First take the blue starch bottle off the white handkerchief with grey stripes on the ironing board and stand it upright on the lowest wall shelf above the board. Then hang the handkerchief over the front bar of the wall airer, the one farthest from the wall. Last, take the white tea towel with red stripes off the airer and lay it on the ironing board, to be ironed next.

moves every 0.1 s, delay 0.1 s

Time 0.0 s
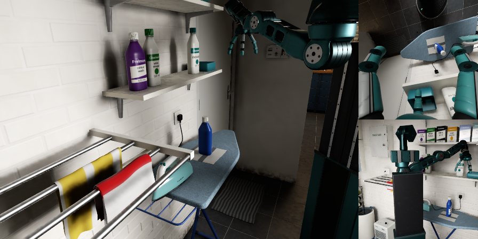C519 R585519580500600500403500475148t500416653i573542653m427542653e589485518

hold
R500502500
R500507500e500507500
R500515500e500515500
R500521499e500522501
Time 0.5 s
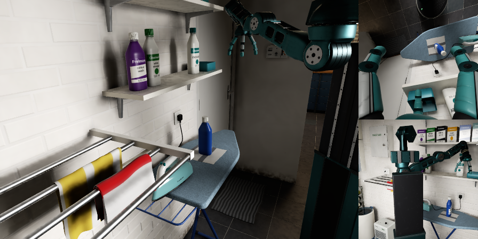C519 R585521581500600500403500475148t500416653i573542653m427542653e589487518

R500525499e499529502
R500526499e499531503
R500524499e499527502
R500523499e500524501
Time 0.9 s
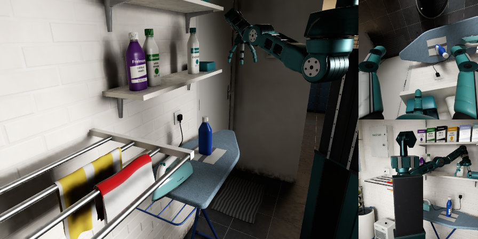C519 R585532581500600500403500475148t500416653i573542653m427542653e589498519

R501522499e500523500
R501521499e500521500
R501522499e500523500
R500522499e500521500
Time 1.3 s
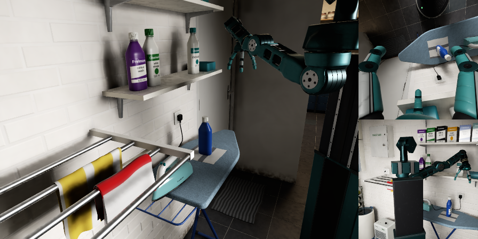C519 R585542581500600500403500475148t500416653i573542653m427542653e589509519

R500520499e501516498
R500514499e501509496
R500507499
hold
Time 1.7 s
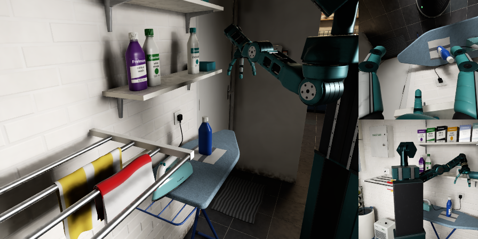C519 R585550580500600500403500475148t500416653i573542653m427542653e589516518

hold
hold
hold
R497509509502498501500t500501500i499500500m501500500e500513503
R495519518505495503500t500507500i494497500m506497500e499527509
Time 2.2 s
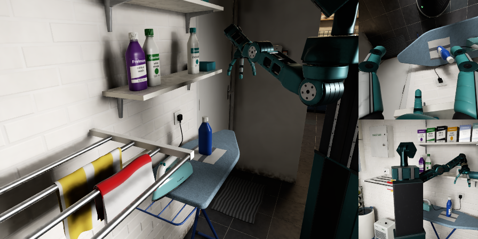C519 R585550580500600500403500475148t500416653i573542653m427542653e589516518

R492529526508493505500t500512500i490494500m510494500
R489536530510493507500t500510500i493496500m507496500
R487541528512493508500t500507502i490494503m510494503
R486543523513492509500t500496500i500500499m500500499
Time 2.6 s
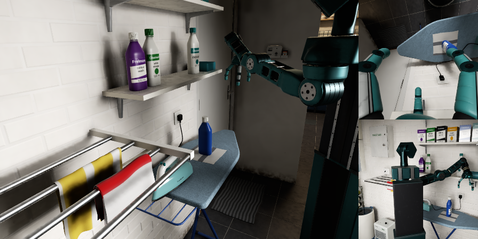C519 R582561591493599511406497466131t500426653i564537653m436537653e589532522

R487542514514493510500t500499499i499499499m501499499
R489540507514493511500
R490538501514493511500t500503500i498499500m502499500
R491535496514494511500t500516502i480489502m520488502
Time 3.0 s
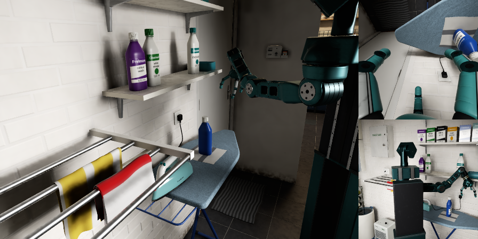C519 R576580599477593529411492454128t500426652i562536653m438536653e591562522

R492534491514494511500t500502500i501500500m499500500
R492533488514494510500m496502499
R493532484514494510500i510506498
R493531479514494511500
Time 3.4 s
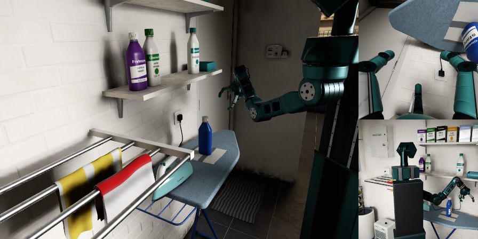C519 R571595596460580545418490444117t500432653i557533654m443533654e595590513

R494531476514494511500
R494530473513494511500
R493529469513493511500
R493529465513493511500
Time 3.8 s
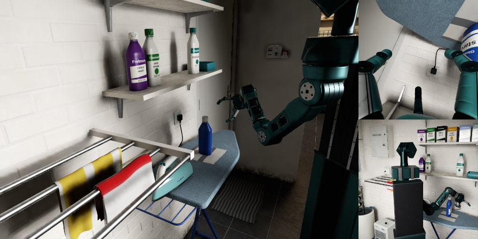C519 R568608586444562555425491435125t500429652i562536652m438536652e601612494

R492528461513493511500
R491527459513493511500
R489527457512492511500
R486526456511492510500
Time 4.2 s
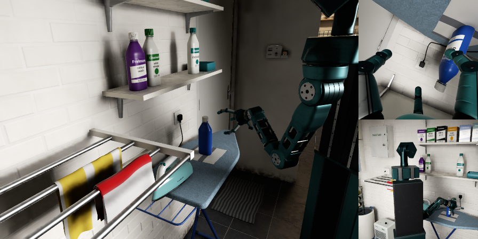C519 R563619570430541559433494426126t500429652i562536652m438536652e609627468

R483525458511491509500
R481524461510491508500
R483519469507492506500
R488513479505494504500
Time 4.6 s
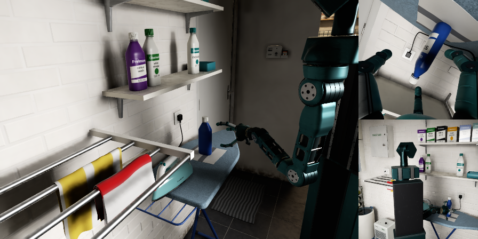C519 R556630551419521554444498417126t500429652i562536652m438536652e616631445

R494507490
R498502497501499501500
R499501500
hold
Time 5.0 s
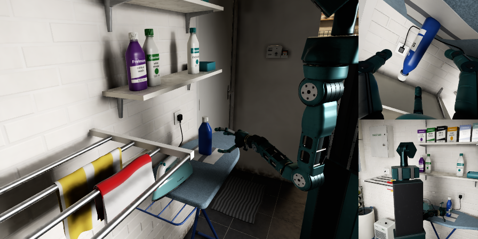C519 R552633546415515551449500414126t500429652i562536652m438536652e618631441

R498500501t500504500i497498500m503498500
R491504505t500506500i495497500m505497500
R483508509
R477509513i495497500m505497500
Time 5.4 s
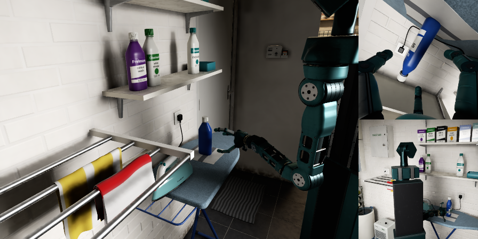C519 R550634546415515551449500414120t500432652i559534652m440534652e617631442

R473509515i495497500m505497500
R473507515t500501500i495497500m505497500
R475505514t500502500i495497500m505497500
R479503511t500503500i495497500m505497500
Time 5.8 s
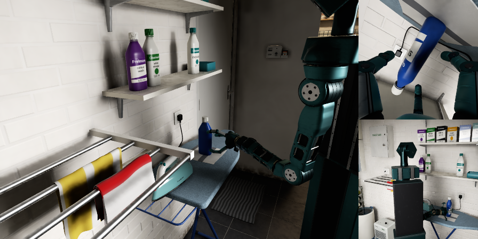C519 R540638553415515551449500414109t500435652i554531652m446531652e612631451

R483502509t500504500i495497500m505497500
R491501505t500504500i495497500m505497500
Rt500504500i495497500m505497500
Rt500504500i495497500m505497500
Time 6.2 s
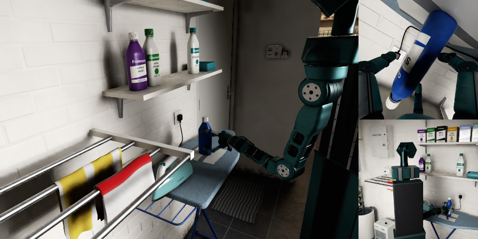C519 R532639557415515551449500414098t500439652i548528652m452528652e608630457

Rt500504500i495497500m505497500
Rt500504500i496497500m504497500
Rt500504500i496497500m504497500
Rt500505500i496498500m504498500
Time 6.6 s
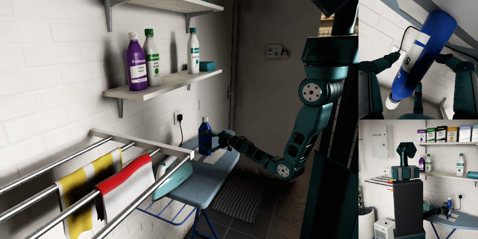C519 R532639557415515551449500414086t500444652i543525652m457525652e608630457

Rt500505500i496498500m504498500
Rt500505500i496498500m504498500
Rt500505500i496498500m504498500
Rt500505500i496498500m504498500
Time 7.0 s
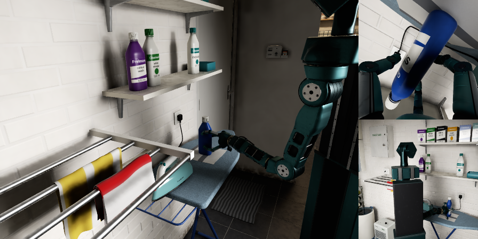C519 R532639557415515551449500414077t500449652i539522652m461523652e608630457

Rt500505500i496498500m504498500
Rt500505500i496498500m504498500
Rt500505500i496498500m504498500
Rt500499500i496498500m499500500
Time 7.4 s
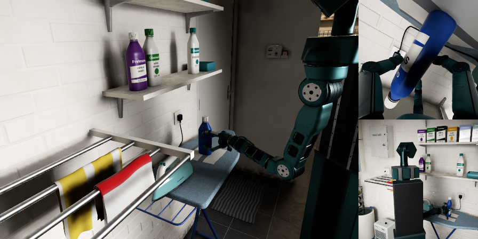C519 R532639557415516551449500414068t500455652i536521652m464521652e608630457

Rt500499500i496497500
Ri495497500
hold
Ri495497500
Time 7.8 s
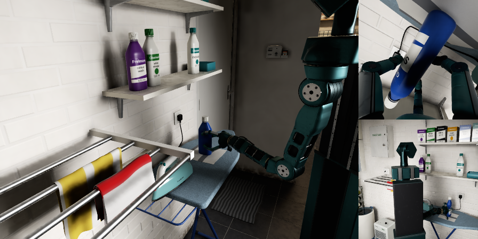C519 R532639557415516551449500414068t500454653i534520653m464521653e608630457

Ri495497500
Ri494497499
Ri494496499
Ri493496499
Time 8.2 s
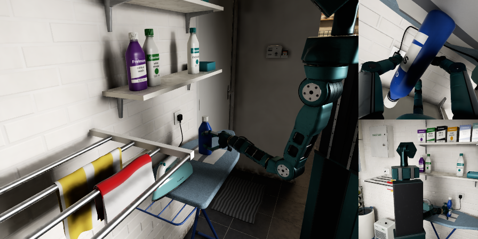C519 R532639557415516551449500414067t500453653i532518653m464521653e608630457

Rt500501500
Rt500501500
Rt500501500i493496499
Rt500501500
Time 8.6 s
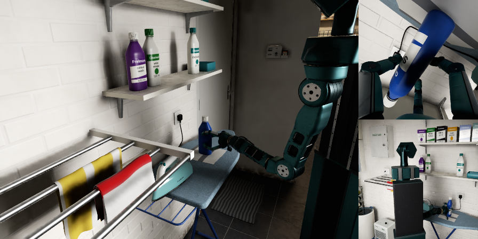C519 R532639557415516551449500414066t500452653i530517653m464521653e608630457

hold
Rt500501500i493496499
Ri493496499
Rt500501500i493496499
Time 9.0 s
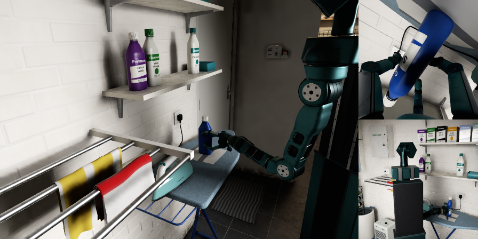C519 R532639557415516551449500414065t500451653i528516654m464521653e608630457

Rt500501500i493496499
Ri492496499
Rt500501499i492495498
Rt500500499i492495498
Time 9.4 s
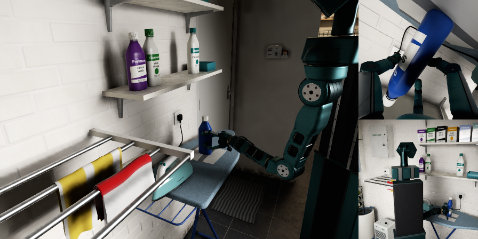C519 R532639557415516551449500414064t500449653i525515654m464521653e608630457

Ri491495498
hold
Rt500501500i492496498
Rt500501500i492495498
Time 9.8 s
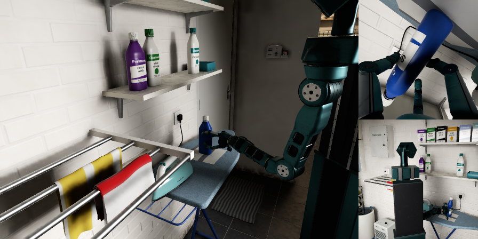C519 R532639557415516551449500414063t500447652i521512654m464521653e608630457

Rt500501500
Rt500501500i492496498
Rt500501500i492496498
Rt500501500
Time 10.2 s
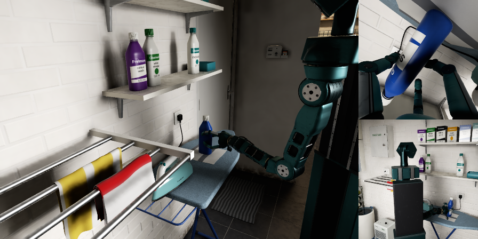C519 R532639557415516551449500414062t500445652i518511654m464521653e608630457

R501499500t500501500i493496499
Rt500501500i492496498
Rt500501500
Rt500501500i491495498
